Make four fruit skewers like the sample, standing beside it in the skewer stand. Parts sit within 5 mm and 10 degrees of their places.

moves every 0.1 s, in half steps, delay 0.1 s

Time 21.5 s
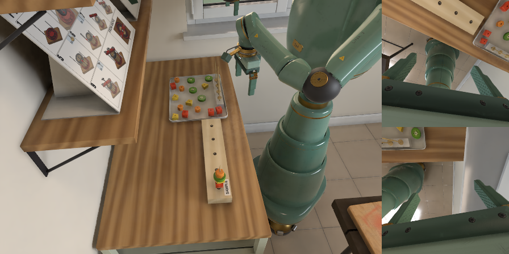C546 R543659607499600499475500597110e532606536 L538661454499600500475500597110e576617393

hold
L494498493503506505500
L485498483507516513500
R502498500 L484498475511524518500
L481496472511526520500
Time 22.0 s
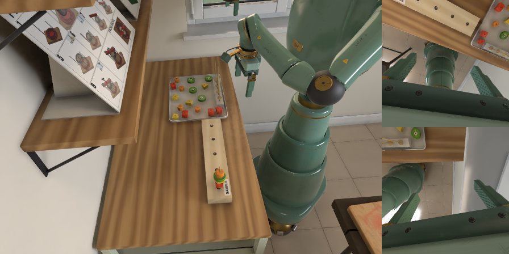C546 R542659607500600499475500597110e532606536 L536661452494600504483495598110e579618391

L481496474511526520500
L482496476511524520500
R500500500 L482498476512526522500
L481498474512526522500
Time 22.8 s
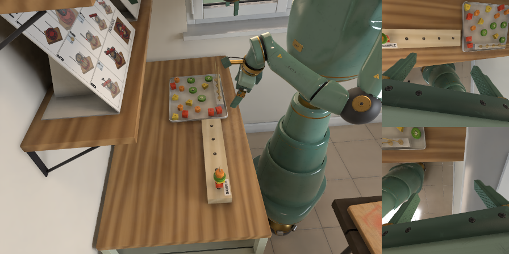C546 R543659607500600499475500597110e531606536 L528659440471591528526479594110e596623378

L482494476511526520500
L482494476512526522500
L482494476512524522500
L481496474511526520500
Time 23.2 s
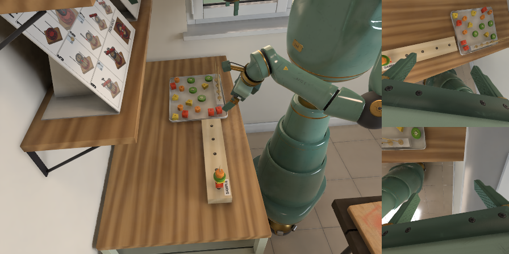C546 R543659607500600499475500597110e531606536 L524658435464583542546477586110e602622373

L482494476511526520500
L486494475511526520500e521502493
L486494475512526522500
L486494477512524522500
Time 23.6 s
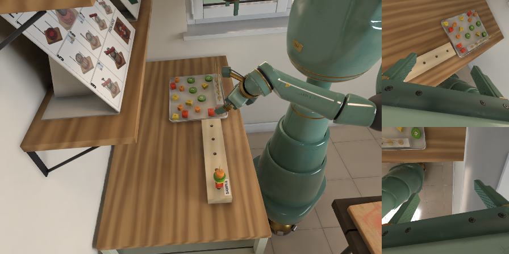C546 R542659607500600499475500597110e531606536 L520657429462574556565479573110e607621370

L486494475511524520500
L486494475511526520500
L486494475511526520500
L486492475509524520500
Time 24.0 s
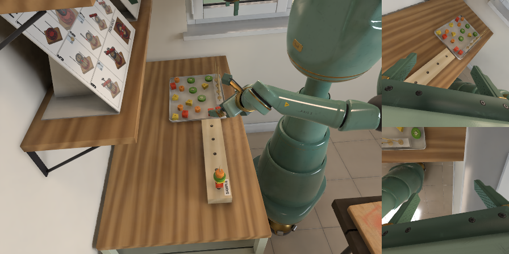C546 R543659607500600499475500597110e532606536 L517656424463563569580484557110e608622370

L486492475509526520500
L486494477511526520500
L487494474511526520500
L488494476511524520500
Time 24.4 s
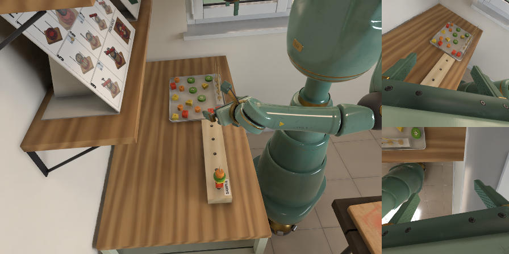C546 R543659607500600499475500597110e532606536 L514654418469551580592493540110e604622372

L492494483508518515500
L499498494504508507500
hold
hold
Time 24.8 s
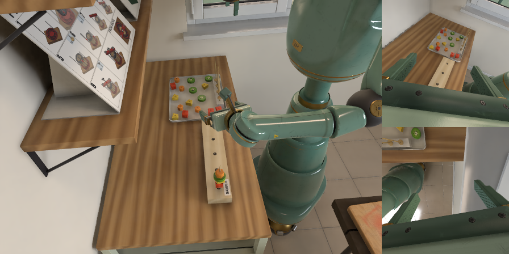C546 R542659607500600499475500597110e532606536 L513654415474545586596500529110e599621374

L500498500
B500500504
B499500516
B497500532
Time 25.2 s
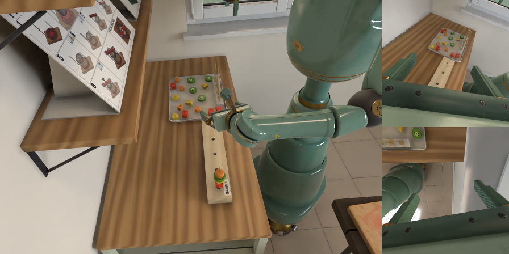C546 R541659606500600499474500596110e531606536 L513653414473545585595500531110e599621374

B496500546
B496500557
B495500565
B494499570
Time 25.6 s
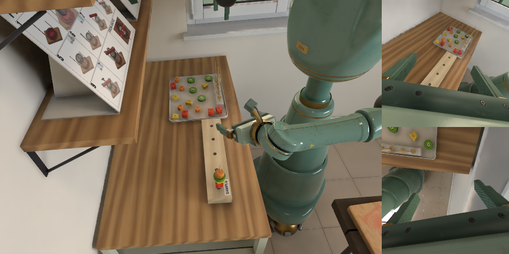C546 R526659594500600499460500592110e527606524 L526653400460545580590500544110e615621373

B494499569
B495500566
B496500558
B496500547
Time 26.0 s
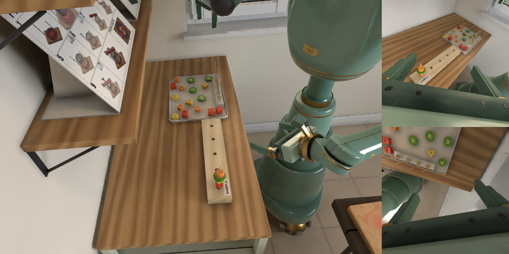C546 R507659573500600499442500582110e522606505 L547653383445545571579500561110e640621375

B497500533
B499500516
hold
hold
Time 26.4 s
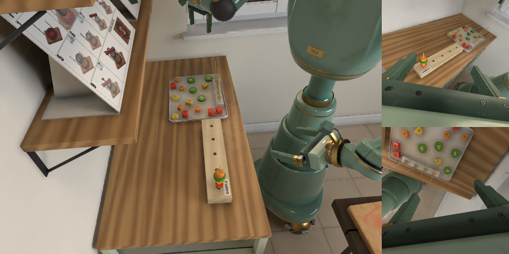C546 R501659564500600499436500577110e522606495 L556653378439545566574500568110e652621377

hold
hold
hold
hold
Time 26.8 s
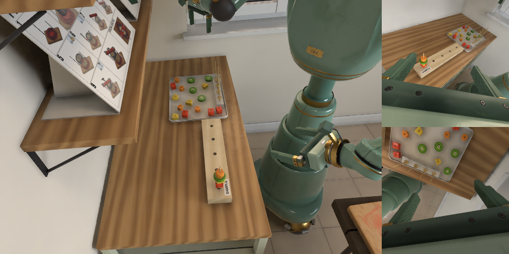C546 R501659564500600499436500577110e522606495 L556653378440545566574500568110e652621377

R502502501501500498500
R507502504502498493500
R512504507503498489500
R515506511505498486500e508518506
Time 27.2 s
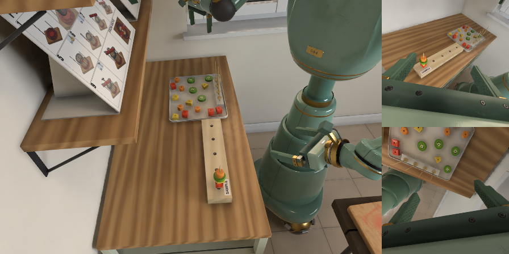C546 R502659565503600501435502576110e522606495 L556653378440545566574500568110e652621377

R519508512506496484500
R524508513507496480500e514524507
R529506516510496475500
R532506521513496470500e519532512
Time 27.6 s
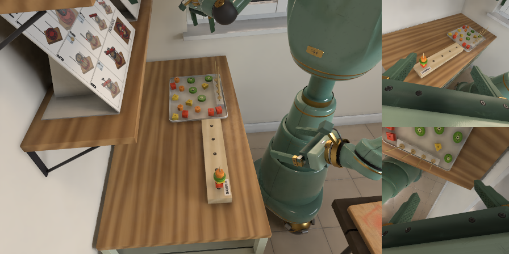C546 R507661567517598506434507575110e524610497 L556653378440545566574500568110e652621377

R535504526517494467500
R543502531520494462500e525538517
R543498533523494459500e528542520
R544494536526494456500e532542523
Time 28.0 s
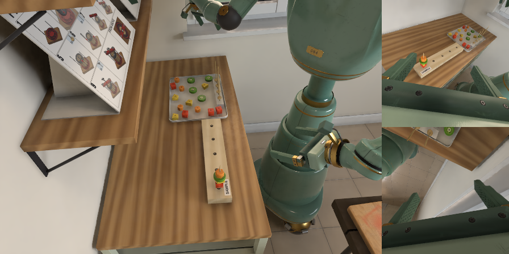C546 R515662573541589520434514574110e528617499 L556653378440545566574500568110e652621377

R546488538530494454500e535542524
R545480542535492450500e540544527
R543470547540488447500e545546530
R535460549544484446500e550546535
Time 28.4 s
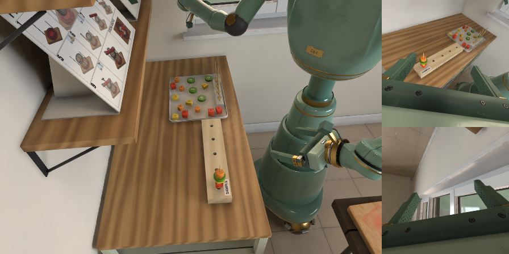C546 R524658582567562542436520574110e535627505 L556653378440545566574500568110e652621377

R524450548546480445500e553546538
R512440547546474443500e558544543
R495432545543466440500e561540549
R477424539534462436500e564536552
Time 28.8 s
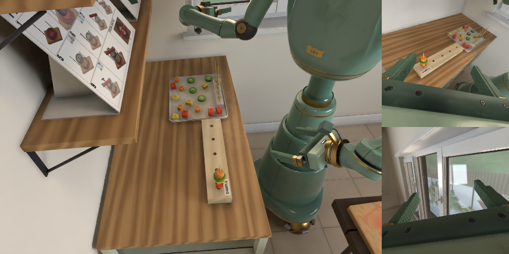C546 R528647592573512567432522570110e546636513 L556653378440545566574500568110e652622377

R455416528524460430500e566532558
R437414513516460422500e567526562
R426418494510464417500e567518562
R419428471509468411500e565512562
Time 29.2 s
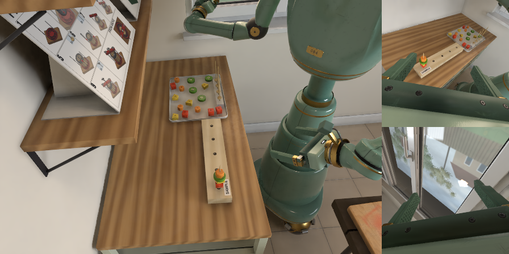C546 R517629597543467584433550555110e560643525 L556653378440545566574500568110e652621377

R415444449510472407500e565508562
R418460426517474401500e567504564
R425480405526476399500e568496566
R437504386537476398500e570490567
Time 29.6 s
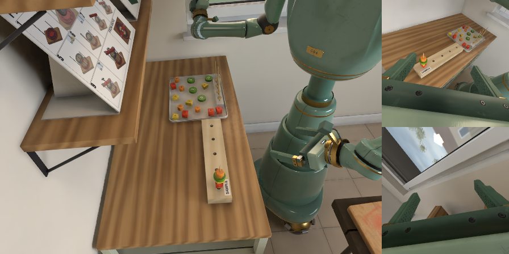C546 R500618583494444583470580552110e574645538 L556653378440545566574500568110e652621377

R452526364544476396500e571482569
R472546344552470401500e565476571
R490554327554458417500e551470572
R504548318539442443500e521470569
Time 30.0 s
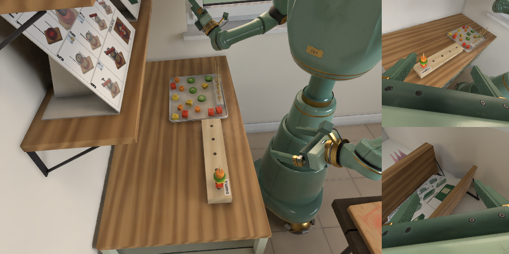C546 R491626553437446555513563576110e588642552 L556653378440545566574500568110e652621377

R506522309508422473500e477472565
R503488314467406500500e426474559
R497460336437400511500
R493446372425406512500e382470538
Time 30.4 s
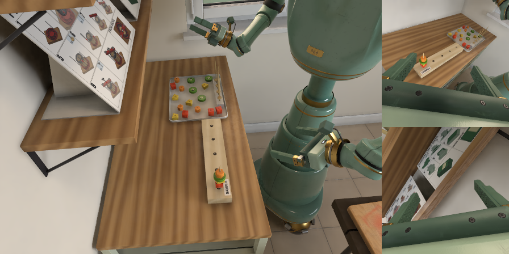C546 R493628513411456509474566570110e585636565 L556653378440545566574500568110e652621377

R496444400424412509500e378462532
R499446420426416502500e385452526
R500450434433418494500e393442524
R501456446439418488500e399434523
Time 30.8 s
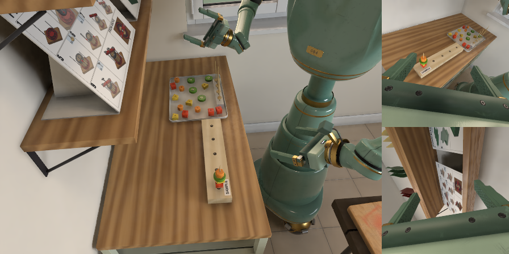C546 R493617493416449480448585499110e561629571 L556653378440545566574500568110e652621377

R503466460444422483500e407426523
R500472473449426476500e415416521
R498476482458432471500e425408521
R495480489471434468500
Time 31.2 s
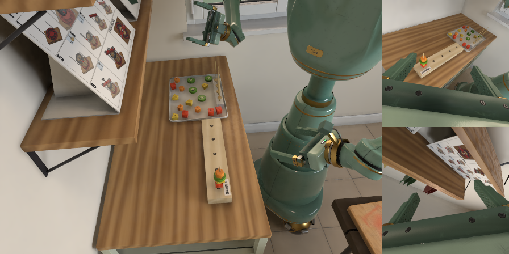C546 R493611485427448456479579442110e541614575 L556653378440545566574500568110e652621377

R496488484490436467500e444390522
R503502468521442476500
R510520456548454494500
R516538455562466509500
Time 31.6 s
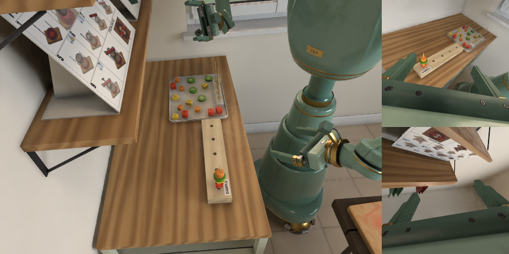C546 R493610480444464426521581445110e529592580 L556653378440545566574500568110e652621377

R519548460565472521500
R519554470566474525500
R518560481566476527500
R517564494564474527500
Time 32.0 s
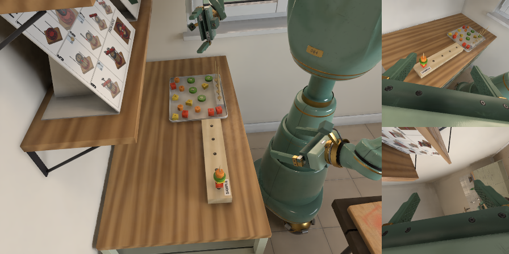C546 R497621472464498407514599493110e527582582 L556653378440545566574500568110e652621377

R514564507562474524500
R510562522559476522500
R508558533559476521500
R505556544558476519500
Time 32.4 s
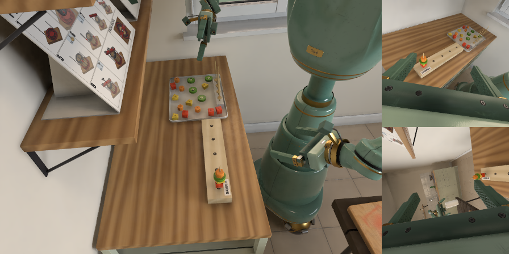C546 R499635475478535409493593537110e527576583 L556653378440545566574500568110e652621377

R503550553556476517500
R500544560553478514500
R499538564550478512500
R497532571550478512500e508486508 Le502500500
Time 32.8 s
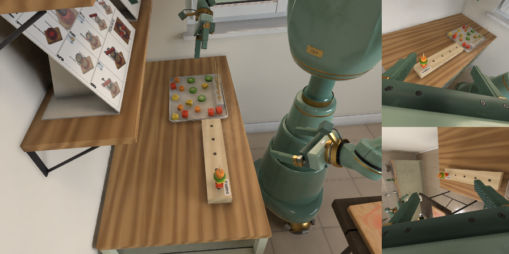C546 R499646486486567427474569568110e528571584 L556653378440545566574500568110e652621377

R498526575548478511500
R497520579548478509500
R499516579547480505500
R499508572543478506500
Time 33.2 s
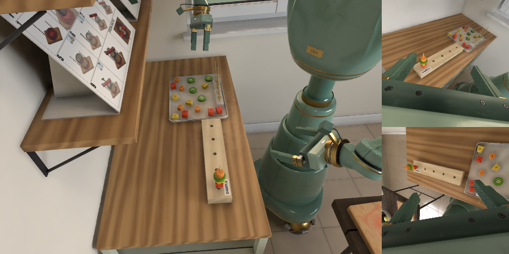C546 R499651502490587452457540581110e530567586 L556653378440545566574500568110e652621377

R502504567538476505500e508494506 Le500500500
R509500562536474503500
R513496554534470504500
R518494547532466503500
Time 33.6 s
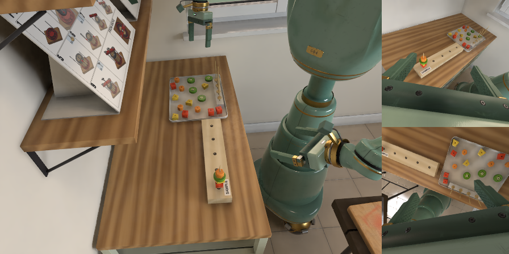C546 R499652517493597476441515579110e531565587 L556653378440545566574500568110e652621377

R523492535527460502500
R534490522525450500500
R543490508520442499500
R546492495514440499500
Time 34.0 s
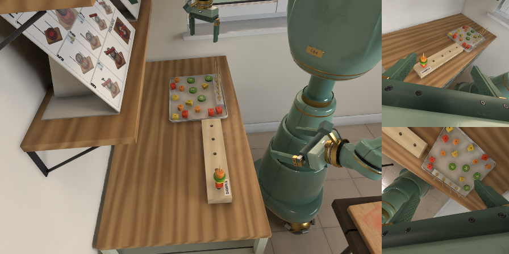C546 R505650523496600494418500557110e532563587 L556653378440545566574500568110e652621377

R546494487510444498500
R542496486505452497500
R538496487503458497500
R534496487501466498500
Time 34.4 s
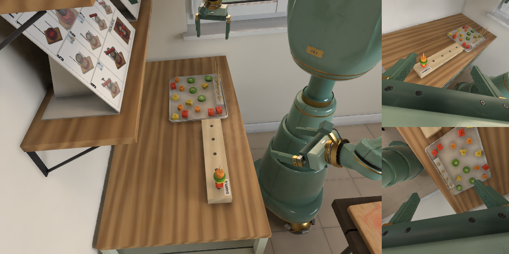C546 R515648521499600499402499520110e531565586 L556653378440545566574500568110e652621377

R528496489500472498500
R522498490500478498500
R515498494500484498500
R509498496500490498500
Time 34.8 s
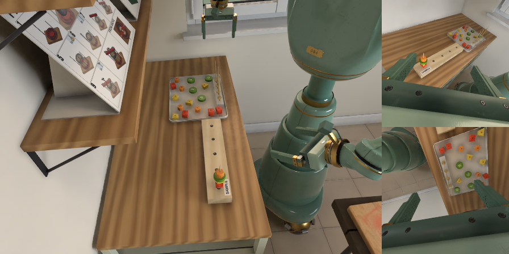C546 R520648519500600499400500500110e530566586 L556653378440545566574500568110e652621377

hold
R502500500500498500500
hold
hold
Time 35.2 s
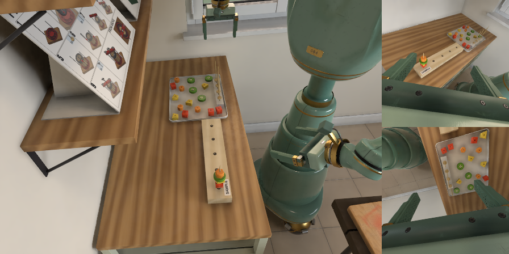C546 R521648519500600499400500496110e530566586 L556653378440545566574500568110e652621377

hold
R502504500e500504498 L500506500e499508502
R502516500e498512499 L500516500e499520502
R500528500e498524499 L500528502e499534502
R500538500e498534499 L500540502e499542502
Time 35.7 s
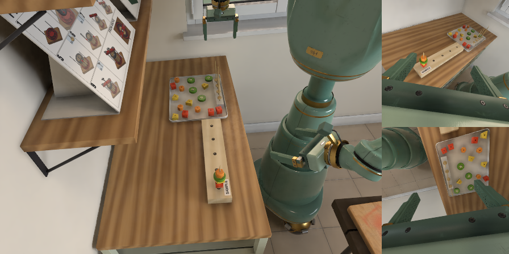C546 R521650519500600499400500496110e530568585 L556655378440545566574500568110e651623378

R500548500e497540497 L500550500e497546505
R500550502e495540495 L502550500e497546503
R500544500e497538497 L502544500e500544502
R500538500e498534499 L500538500e501542498
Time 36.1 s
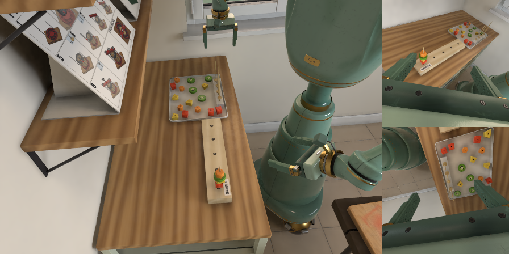C546 R521659519500600499400500497110e529576585 L556665378440545566574500567110e651633378

R500538500e498534499 L500538500e501542498
R500540502e497534497 L500540500e500544498
R500540500e497534497 L500542500e500544500
R502540500e497534497 L500540500e501544498
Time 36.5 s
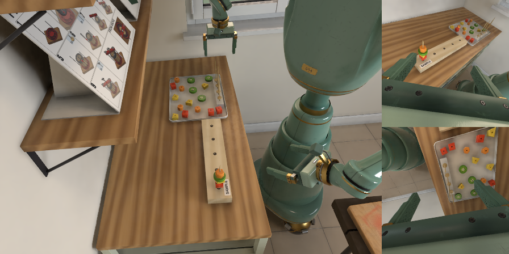C546 R521668519500600499400500497110e528583584 L556674378440545566574500568110e651642378

R500540500e497534497 L500538500e503544497
R500542502e495534495 L502542500e501544498
R500538500e495532495 L502540500e501542498
R502538500e495532495 L500538500e501542498
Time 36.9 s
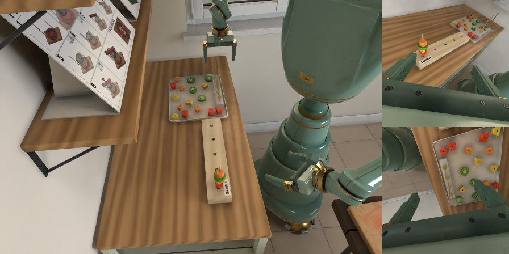C546 R521677519500600499400500497110e527591583 L556683378440545566574500568110e651652378

R502538500e495530495 L500538500e501542498
R500540500e495528495 L500538502e501542498
R500538502e494526493 L500536502e503542495
R500536502e494524493 L500536500e503542495
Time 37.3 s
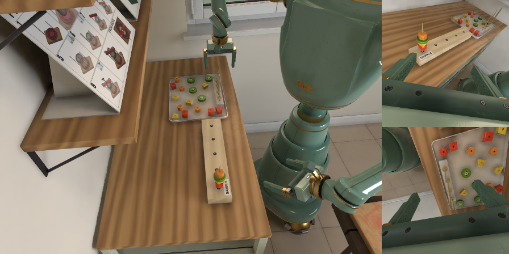C546 R521686518500600499400500496110e526597582 L556692378440545566574500568110e652661377

R500530500e496518493 L500532500e504540493
R500520500e496506493 L500520500e504532493
hold
hold
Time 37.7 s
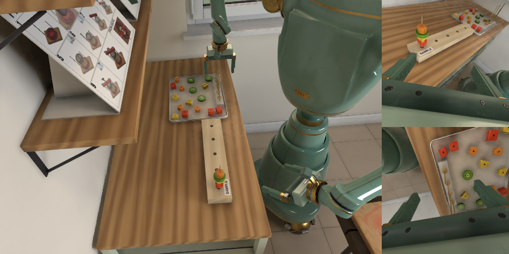C546 R521693519500600499400500497110e526601581 L556698378440545566574500568110e653669376

hold
hold
hold
R501516498500500500460
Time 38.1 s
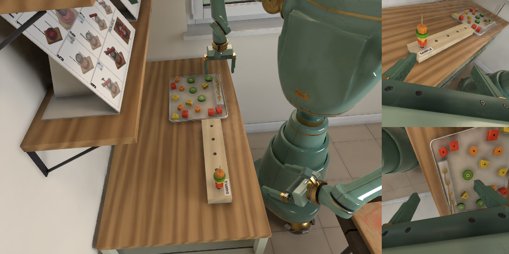C546 R521693519500600499400500497110e526600581 L556698378440545566574500568110e653669376

R501530498500500500460
R502540500500502498460
R501548498500502498460
R503552497500500500464
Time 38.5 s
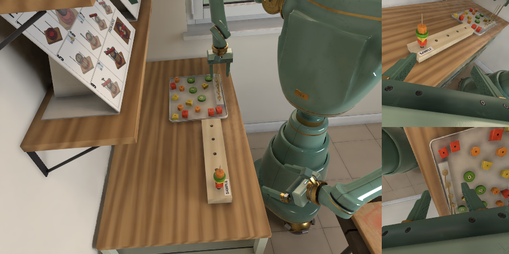C546 R521698518501600499400501497062e524606581 L556698378440545566574500568110e653669376

R504554501
R502554501
R502550501
R502542500
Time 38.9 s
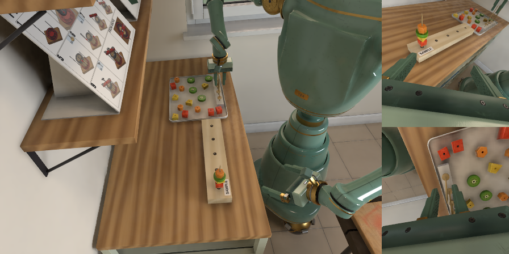C546 R522710518501600499400501497026e523617580 L556698378440545566574500568110e653669376

R500534500
R500520500
hold
hold
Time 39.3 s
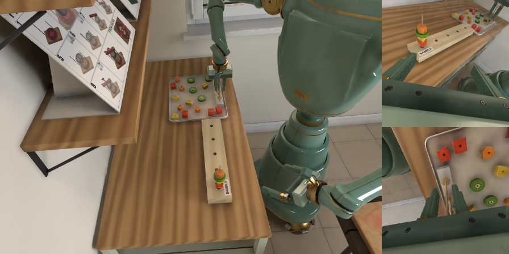C546 R522717518501600499400501497026e524624579 L556698378440545566574500568110e653669376

R502498500500500500474
hold
hold
hold
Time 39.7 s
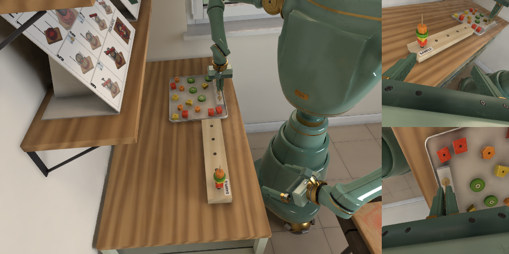C546 R522717518501600499400501497003e524624579 L556698378440545566574500568110e653669376

hold
hold
hold
hold
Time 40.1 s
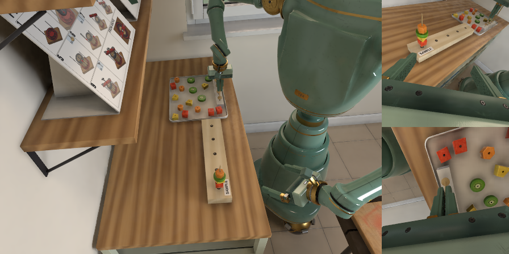C546 R522717518501600499400501497003e524624579 L556698378440545566574500568110e653669376

hold
R500482500
R498464500
R500454500
